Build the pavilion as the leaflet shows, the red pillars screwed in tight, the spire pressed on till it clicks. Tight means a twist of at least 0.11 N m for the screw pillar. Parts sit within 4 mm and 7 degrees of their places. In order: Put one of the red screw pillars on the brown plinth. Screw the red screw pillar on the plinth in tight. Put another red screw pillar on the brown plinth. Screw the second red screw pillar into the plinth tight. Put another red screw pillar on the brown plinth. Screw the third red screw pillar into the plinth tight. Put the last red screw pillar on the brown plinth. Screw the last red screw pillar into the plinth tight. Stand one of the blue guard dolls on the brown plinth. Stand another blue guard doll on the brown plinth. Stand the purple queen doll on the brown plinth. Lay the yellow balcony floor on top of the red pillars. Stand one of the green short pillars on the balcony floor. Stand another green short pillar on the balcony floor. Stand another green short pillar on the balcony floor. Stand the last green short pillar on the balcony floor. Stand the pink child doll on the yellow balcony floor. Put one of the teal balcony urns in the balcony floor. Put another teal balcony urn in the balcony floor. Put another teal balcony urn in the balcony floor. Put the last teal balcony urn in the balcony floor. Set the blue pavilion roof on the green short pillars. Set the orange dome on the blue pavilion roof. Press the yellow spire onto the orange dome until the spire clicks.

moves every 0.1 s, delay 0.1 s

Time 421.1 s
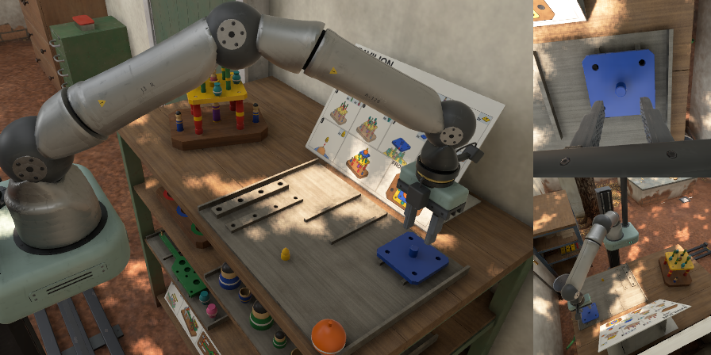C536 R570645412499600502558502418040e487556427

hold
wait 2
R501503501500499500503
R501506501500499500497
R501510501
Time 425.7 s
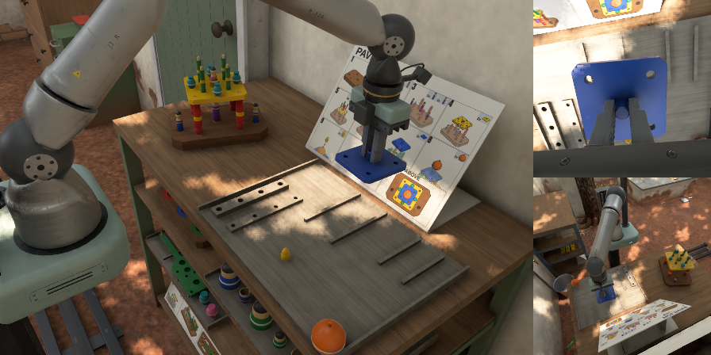C536 R548619441499600501552502414015e462531441

R477489527500502500500
R477489528500502500500
R477489530500503500500e479490511
R476488530500503501500
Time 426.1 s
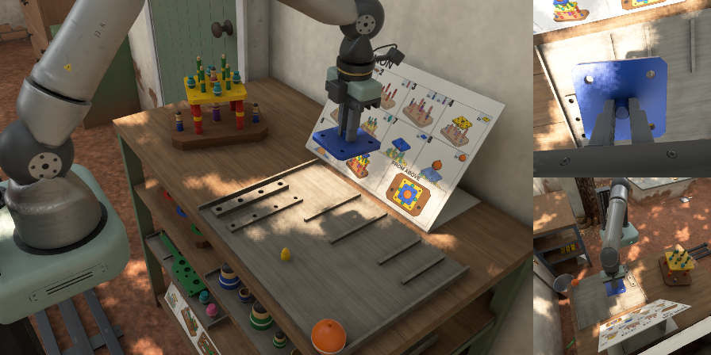C536 R537614453500600501549501413015e452525445

R475487530500502501500
R476487528500502500500
R477486527500502500500
R477486527500502500500
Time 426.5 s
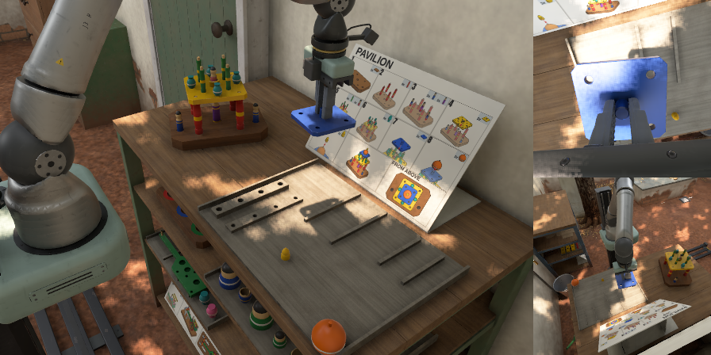C536 R526609465499600501546501411015e443521447

R476487528500503500500
R474487528
R475488527500502501500
R476489527501503501500
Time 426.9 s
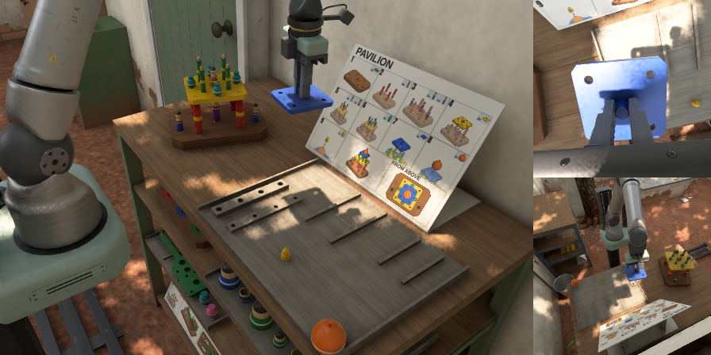C536 R515603477500600501542501409015e434517448

R477491529500503500500
R477493531500502500500
R476495533500502500500
R476498533500502500500
